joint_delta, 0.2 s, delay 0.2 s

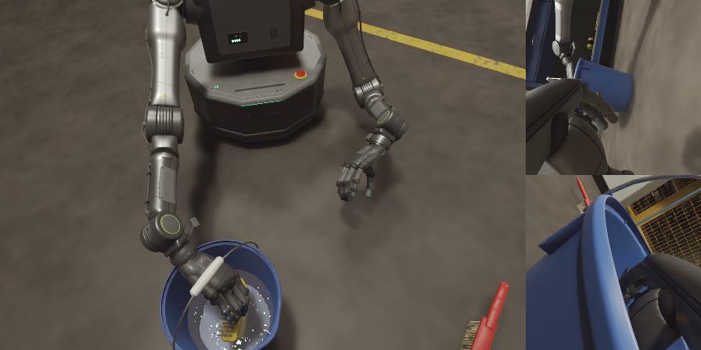R joints 64 15 28 58 -53 -83, 947 -174 186, 45 3 -89, 40 89 23, 60, tips 17 17 148, 25 94 149, 5 95 149, -15 93 145, -33 97 130. L joints 14 23 106 63 -61 -83, 660 248 139, 71 -11 -70, -11 96 -26, 70, tips 17 -12 148, 25 -99 149, 5 -99 149, -15 -100 145, -33 -102 130. Torso joints 7. Camera 1176 -54 999, -60 2 -80, 12 99 -7

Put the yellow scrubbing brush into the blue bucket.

R448509635414524802502t500498500i500501500m500501500r500504500l500502500 L500500500500500500501t500500500i500500500m500500500r500500500
